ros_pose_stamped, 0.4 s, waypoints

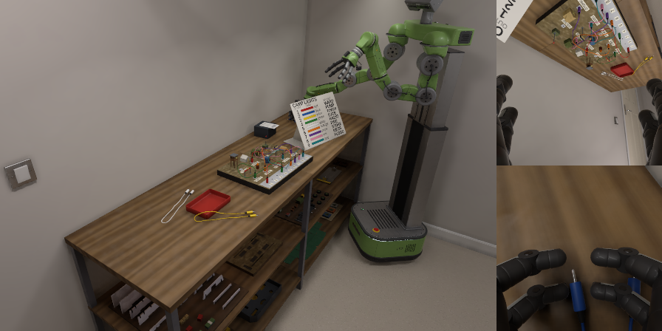R 650 -432 13, 58 32 -75, 49 -87 0, 20, tips 18 -18 130, 18 18 130, -18 18 130, -18 -18 130. L 560 120 473, 70 13 -71, -18 98 0, 126, tips 18 74 147, 18 -74 147, -18 -74 146, -18 74 147. Base. Camera 1211 1965 921, -8 -88 -47, -100 9 0
right_pose: {position: {x: 0.6495, y: -0.4323, z: 0.0133}, orientation: {x: -0.904, y: -0.235, z: -0.346, w: 0.088}}
right_gripper: {position: 0.0203}
right_thumb: {thumb_x: 0.0184, thumb_y: -0.0183, thumb_z: 0.1303}
right_index: {index_x: 0.0184, index_y: 0.0180, index_z: 0.1305}
right_middle: {middle_x: -0.0184, middle_y: 0.0179, middle_z: 0.1305}
right_ring: {ring_x: -0.0184, ring_y: -0.0182, ring_z: 0.1303}
left_pose: {position: {x: 0.5599, y: 0.1197, z: 0.4726}, orientation: {x: -0.081, y: 0.921, z: 0.035, w: 0.381}}
left_gripper: {position: 0.1261}
left_thumb: {thumb_x: 0.0183, thumb_y: 0.0742, thumb_z: 0.1468}
left_index: {index_x: 0.0184, index_y: -0.0738, index_z: 0.1465}
left_middle: {middle_x: -0.0184, middle_y: -0.0744, middle_z: 0.1465}
left_ring: {ring_x: -0.0184, ring_y: 0.0736, ring_z: 0.1465}
base: {forward: 0.0000, left: 0.0000, turn_left: 0.000}

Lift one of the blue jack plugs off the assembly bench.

right_pose: {position: {x: 0.6489, y: -0.4314, z: 0.0133}, orientation: {x: -0.904, y: -0.234, z: -0.347, w: 0.090}}
right_gripper: {position: 0.0219}
right_thumb: {thumb_x: 0.0184, thumb_y: -0.0190, thumb_z: 0.1306}
right_index: {index_x: 0.0184, index_y: 0.0194, index_z: 0.1310}
right_middle: {middle_x: -0.0184, middle_y: 0.0220, middle_z: 0.1324}
right_ring: {ring_x: -0.0184, ring_y: -0.0205, ring_z: 0.1313}
left_pose: {position: {x: 0.5595, y: 0.1200, z: 0.4728}, orientation: {x: -0.082, y: 0.920, z: 0.034, w: 0.381}}
left_thumb: {thumb_x: 0.0183, thumb_y: 0.0743, thumb_z: 0.1463}
left_index: {index_x: 0.0184, index_y: -0.0742, index_z: 0.1464}
left_middle: {middle_x: -0.0184, middle_y: -0.0743, middle_z: 0.1465}
left_ring: {ring_x: -0.0184, ring_y: 0.0740, ring_z: 0.1464}
base: {forward: 0.0001, left: 0.0001, turn_left: 0.000}
